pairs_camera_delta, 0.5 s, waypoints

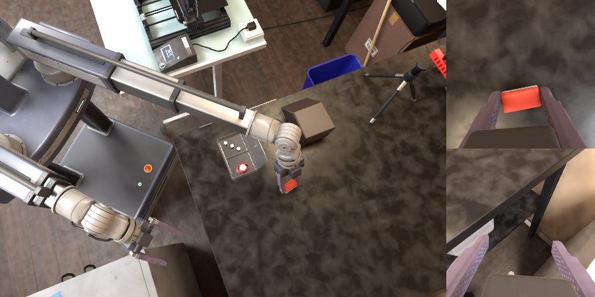R -156 292 838, 61 50 61, -45 86 -26, 80. L 218 120 928, 21 62 76, -88 45 -13, 49. Camera 962, -1 -29 -96

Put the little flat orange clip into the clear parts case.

R: position x=+0 y=+0 z=+0 | L: position x=-3 y=-71 z=-9 rotation rx=-11.8 ry=+6.4 rz=-1.3 grip=-6
